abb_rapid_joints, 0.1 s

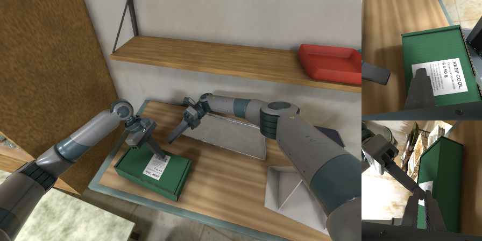R joints 72 12 -103 49 -22 85 -31, 569 50 965, -64 70 -32, 30 -15 -94, 12. L joints 42 33 -47 107 81 -92 -56, 506 83 938, -21 -49 -85, -91 41 -1, 0. Torso joints 815. Base. Head 0 46. Camera 138 2 1541, 69 0 -72, 0 -100 0
T_ROB_R: MoveAbsJ [71.7,12.4,-102.6,49.0,-21.5,85.3,-31.1], vmax, fine, tool0;
T_ROB_R: g_MoveTo 12.2;
T_ROB_L: MoveAbsJ [42.0,32.5,-47.5,106.7,81.4,-91.9,-56.3], vmax, fine, tool0;
T_ROB_L: g_MoveTo 0.0;
Set_torso [815.0];
Set_base [0.0,0.0,0.0];
Set_head [-0.1,45.9];

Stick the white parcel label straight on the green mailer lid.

T_ROB_R: MoveAbsJ [71.5,20.1,-101.4,59.0,-20.3,78.2,-28.8], vmax, fine, tool0;
T_ROB_L: MoveAbsJ [40.8,33.9,-47.0,111.9,80.9,-91.3,-53.6], vmax, fine, tool0;
T_ROB_L: g_MoveTo 40.0;
Set_base [0.0,-0.2,0.0];
